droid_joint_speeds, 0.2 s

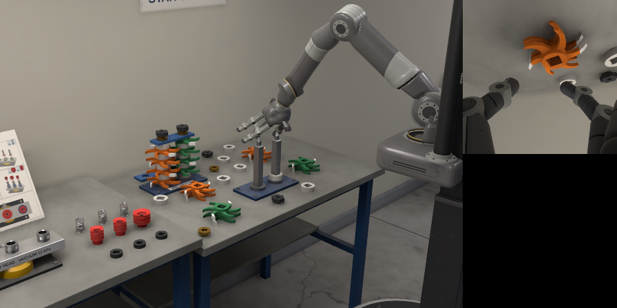R joints -21 43 -23 103 16 6 -78, 755 -19 114, 53 -17 -83, 37 93 5, 62, tips 0 -44 176, 30 122 159, 0 41 178, -30 122 160. Torso joints 784. Base. Camera -705 1824 903, 63 -70 -35, -74 -67 1

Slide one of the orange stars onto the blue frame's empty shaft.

[-0.58, 0.54, -0.68, -0.53, 0.19, 0.61, 0.57, 0.59, 0.000, 0.000, 0.000, 0.000, 0.000, 0.000, 0.000, 0.000, 0.000, 0.000, 0.000, 0.000, 0.000, 0.000, 0.000, 0.00]
